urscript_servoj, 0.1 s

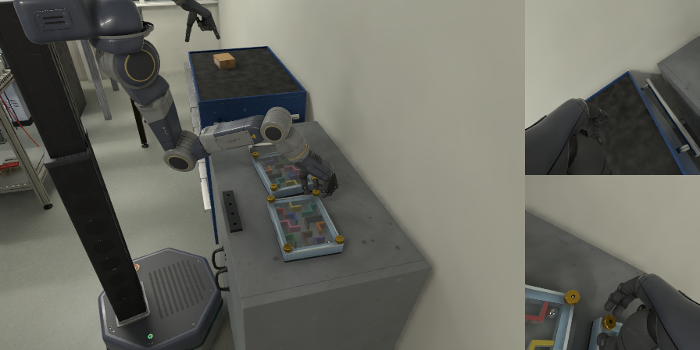R joints -18 22 56 101 -11 -76 -13, 469 -401 51, 0 -1 -100, 86 -51 0, 30, tips 15 24 125, 24 69 126, 6 69 125, -9 40 66, -21 39 59. L joints 87 93 -65 122 87 -77 30, 402 292 302, 0 0 -100, -99 12 0, 71, tips 15 12 123, 15 -104 124, 6 -44 74, -10 -41 66, -21 -39 60. Torso joints 691. Base. Camera 17 -979 643, 36 72 -60, 90 -45 0
servoj([-0.3064, 0.3807, 0.9769, 1.7544, -0.1977, -1.3235, -0.2267]) # right
rq_move(176) # right
set_thumb([0.015, 0.024, 0.125]) # right
set_index([0.024, 0.069, 0.126]) # right
set_middle([0.006, 0.069, 0.125]) # right
set_ring([-0.009, 0.040, 0.066]) # right
set_little([-0.021, 0.039, 0.059]) # right
servoj([1.5219, 1.6182, -1.1415, 2.1284, 1.5260, -1.3445, 0.5246]) # left
rq_move(66) # left
set_thumb([0.015, 0.012, 0.123]) # left
set_index([0.015, -0.104, 0.124]) # left
set_middle([0.006, -0.044, 0.074]) # left
set_ring([-0.010, -0.041, 0.066]) # left
set_little([-0.021, -0.039, 0.060]) # left
set_torso([0.691])
set_base([0.000, 0.000, 0.0000])

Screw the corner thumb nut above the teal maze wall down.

servoj([-0.1344, 0.4295, 0.9590, 1.7016, 0.0598, -1.4482, -0.7062]) # right
rq_move(175) # right
set_index([0.024, 0.070, 0.126]) # right
servoj([1.5200, 1.6209, -1.1388, 2.1261, 1.5285, -1.3464, 0.5250]) # left
set_thumb([0.015, 0.013, 0.123]) # left
set_index([0.015, -0.106, 0.124]) # left
set_middle([0.006, -0.044, 0.075]) # left
set_torso([0.690])
